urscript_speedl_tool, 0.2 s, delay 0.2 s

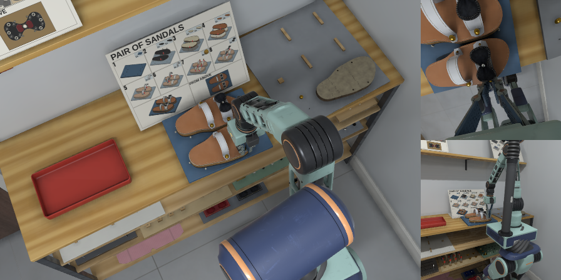R 42 1354 553, 0 100 0, 91 0 41, 12. Base. Camera 1428, -5 92 40, 100 5 0

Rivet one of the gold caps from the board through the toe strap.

speedl(in_tool([0.002, 0.001, 0.008, 0.00, 0.00, 0.00]), a=5)
rq_move(242)
set_base([0.000, 0.000, 0.00])
